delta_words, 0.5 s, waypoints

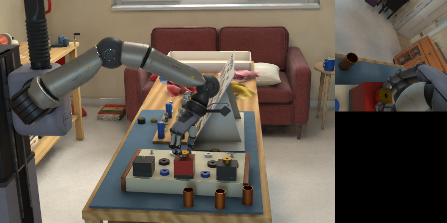R 32 593 1412, 0 100 -1, -82 0 -57, 20, tips 12 22 104, 20 56 105, 5 55 105, -9 36 47. Base. Camera 718, -1 31 95, 100 3 0

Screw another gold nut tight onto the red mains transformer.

R right 1 up 1 near 1 ccw 59 open 14t501493500i500506500m500507500r500499505 B500500500
